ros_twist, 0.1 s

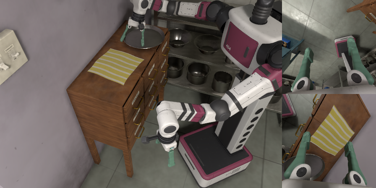R 470 -385 1076, 33 11 -94, 87 -41 26, 100. L 562 212 935, 0 0 -100, 0 -100 0, 100. Camera 813 620 1818, -24 -63 -74, -92 38 -3

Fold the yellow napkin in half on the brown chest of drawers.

right_twist: {linear: {x: 0.073, y: 0.090, z: -0.103}, angular: {x: 0.41, y: 0.48, z: -0.94}}
right_gripper: {position: 0.100}
left_twist: {linear: {x: 0.000, y: -0.001, z: 0.000}, angular: {x: 0.00, y: 0.00, z: 0.00}}
left_gripper: {position: 0.100}
